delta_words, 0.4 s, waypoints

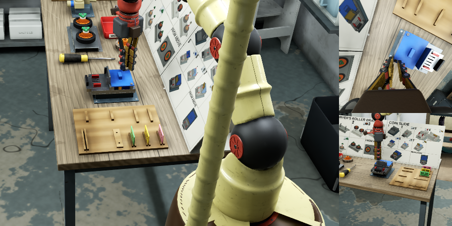R -49 1033 1649, 0 100 0, -77 0 -64, 13. Base. Camera 1113, 6 60 80, 100 -10 0

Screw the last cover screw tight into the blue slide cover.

R right 1 up 2 near 1 tipaway 0 open 11 B500500500
